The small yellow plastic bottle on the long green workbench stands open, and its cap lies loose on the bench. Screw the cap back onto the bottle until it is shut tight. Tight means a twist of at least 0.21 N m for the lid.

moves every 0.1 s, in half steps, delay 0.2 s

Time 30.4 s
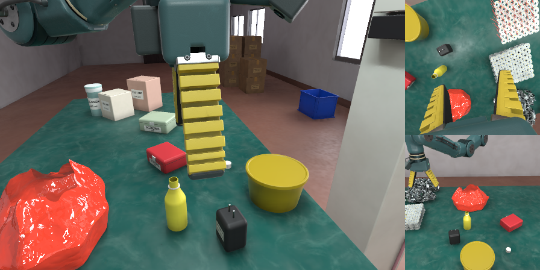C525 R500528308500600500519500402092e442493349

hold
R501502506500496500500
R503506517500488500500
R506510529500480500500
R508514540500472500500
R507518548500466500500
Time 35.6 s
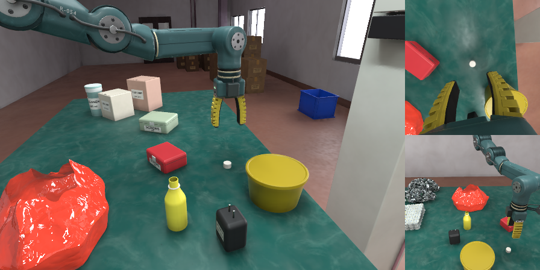C525 R519569420500600500598500519060e450500392

R500538500e500540500
R500540498e500540500
R500540500e500540500
R500538500e500538500
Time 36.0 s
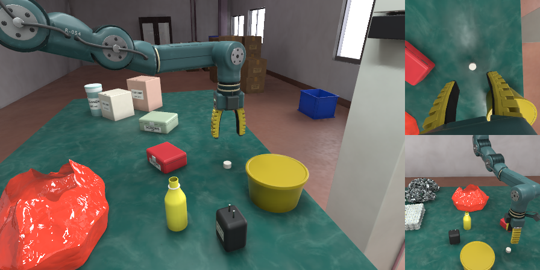C525 R519577420500600500598500519060e450509392

R500536500e500536500
R500534500e500536500
R500534500e500536500
R500530500e498534500
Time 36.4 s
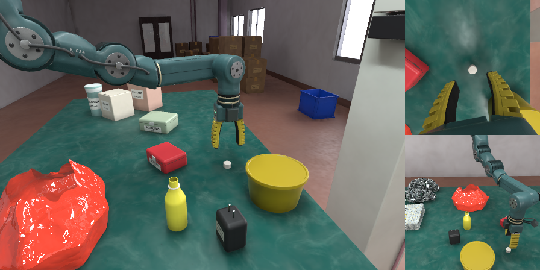C525 R519586419500600500598500519060e450518392

R500518500e498528500
hold
hold
hold
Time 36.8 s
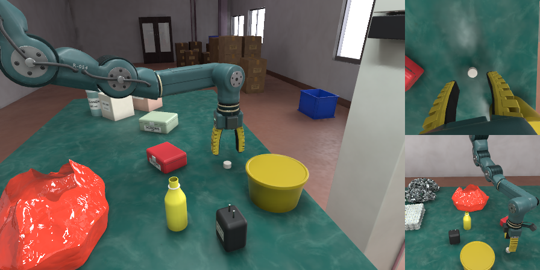C525 R519591419500600500598500519060e450525392

hold
hold
R500504500500500500497
R500508502
R500514502500500500495
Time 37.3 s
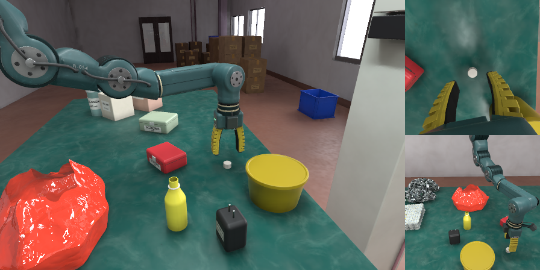C525 R519591420500600500598500519060e450525392

R500520502500500500492
R500526502
R500528502500500500495
R500528502
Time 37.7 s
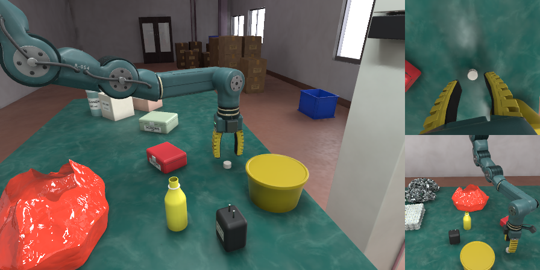C525 R519594420500600500598500519051e450526392

R500528500500500500496
R502524500
R502520502500500498497
R500516502
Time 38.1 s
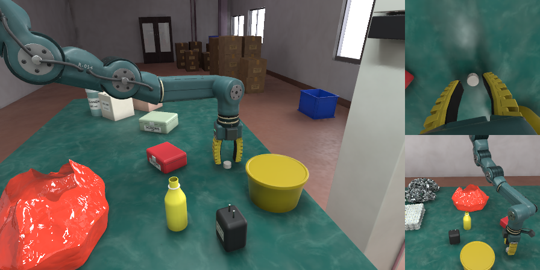C525 R519601420500600500598500519044e451526393

R498510502
R500504500
hold
R500500500500500500460
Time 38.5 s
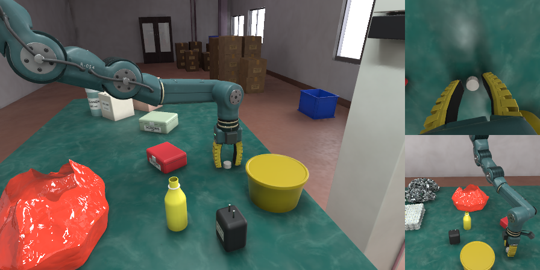C525 R519604420500600500598500519042e452526394

R500500500500500500460
R500500500500500500465
hold
hold
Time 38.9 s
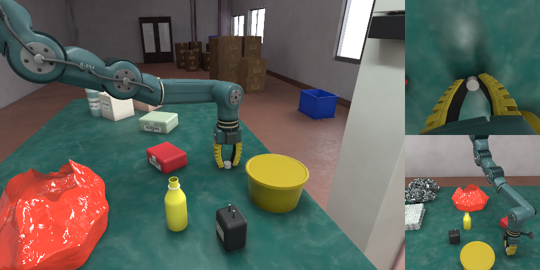C525 R519604420500600500598500519021e452526394

hold
hold
hold
R500500500
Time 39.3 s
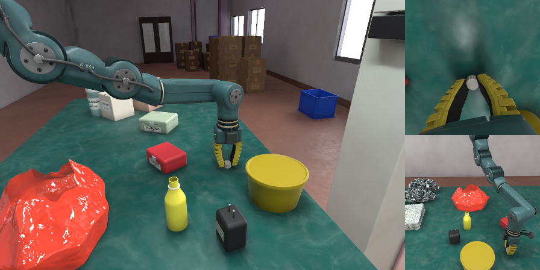C525 R519603420500600500598500519018e452526394

R500490500e502486500
R500474500e502472500
R502460500e502460500
R500452500e500454500
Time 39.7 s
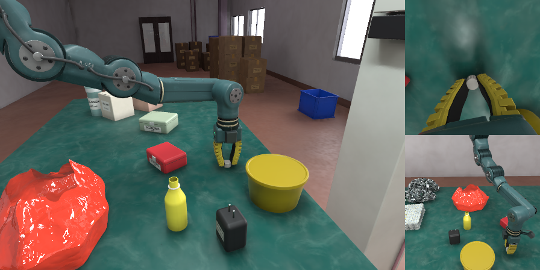C525 R519601420500600500598500519018e452525394

R500444500e498452498
R498448500e498454498
R500454500e500456500
R500460500e502458500
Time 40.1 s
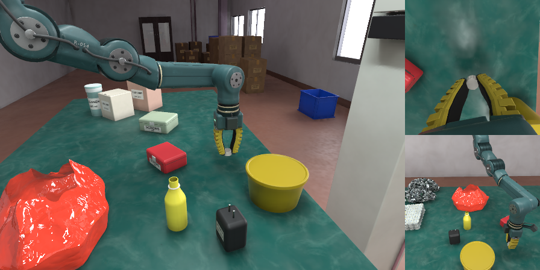C525 R519590420501600500598500519018e452516393

R500460500e502460500
R500460500e500460500
R500460500e500460500
R500462500e502460500
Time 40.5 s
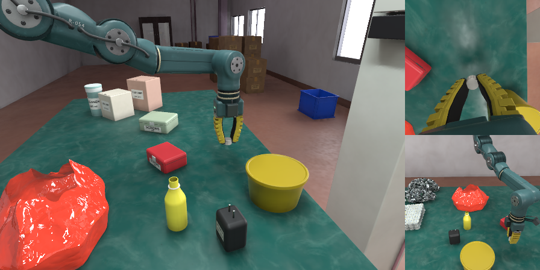C525 R519581420500600500598500519018e452506393

R500462500e500460500
R500466500e502460500
R500476500e504464501
R500490500e502478500
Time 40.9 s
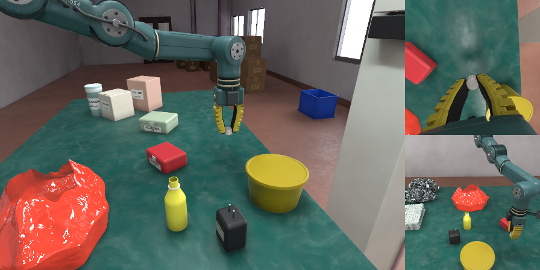C525 R519572420500600500598500519018e452497393

Re500494500
hold
R500498500
hold
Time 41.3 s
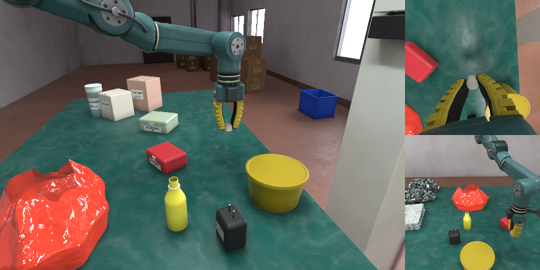C525 R519570420500600500598500519018e452492394

hold
R495498491500496500500
R491496482500490500500
R484498471500482500500
R480496462500478500500
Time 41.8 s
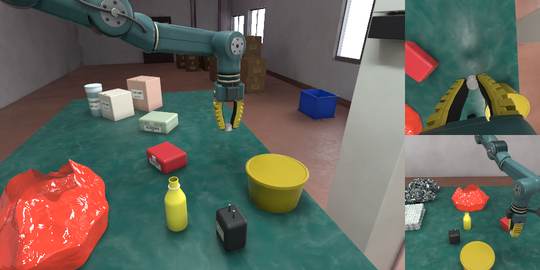C525 R519570420500600500598500520018e451493393

R473496451500472502500
R470496445500466502500
R471498441500464500500
R469498438500464500500
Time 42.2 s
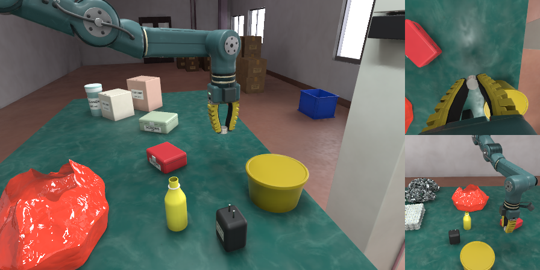C525 R514569412500600500593499537018e445498387

R467498438498464502500
R465498438498462502500
R467498438500462500500
R467498438500464500500
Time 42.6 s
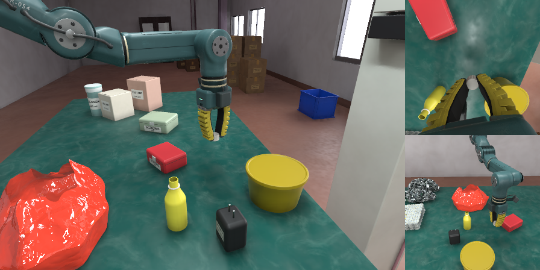C525 R507568398500600500579499561018e435502378

R467496440498464502500
R467496440498464502500
R469496440500464500500
R469496438500464500500
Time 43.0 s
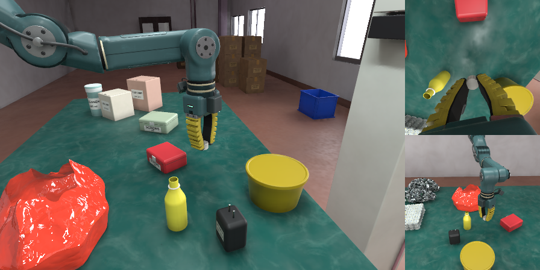C525 R499567385500600500559500581018e426504371

R472496447498468500500
R477496456498474502500
R483498467500480502500
R489500478500486500500
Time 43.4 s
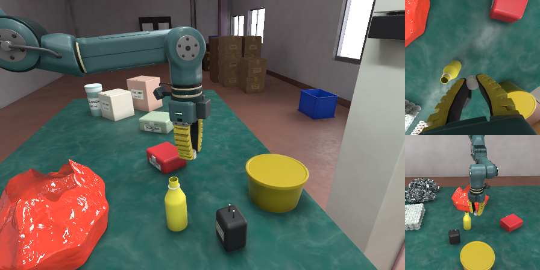C525 R493566372501600500535499594018e418505367

R494500489
R498500498500498500500
R500500500
R500500500
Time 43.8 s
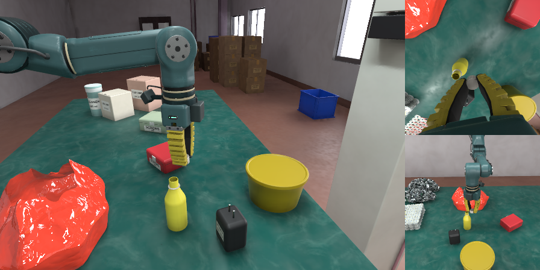C525 R490566366500600500525500597018e415505366

hold
R497502495500498500500
R494506489500496500500
R489510480500492500500
R488510474500490500500
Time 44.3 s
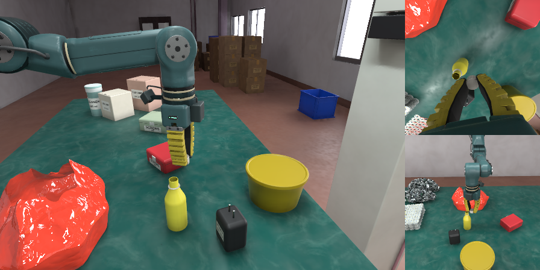C525 R490566366500600500524500597018e415505365

R486510474498490500500
R486510475498490500500
R487510480500492500500
R492508485500494500500
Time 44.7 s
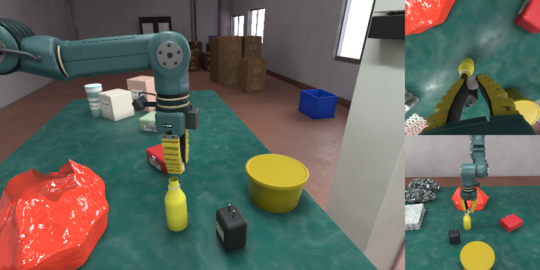C525 R487568361500600500517500599018e412506365

R495504493
R498502498
hold
hold
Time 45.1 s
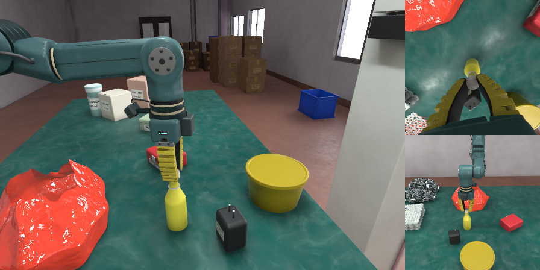C525 R485570358500600500512500599018e410506364

hold
R500502500
R500506500
R500508500
R502506500
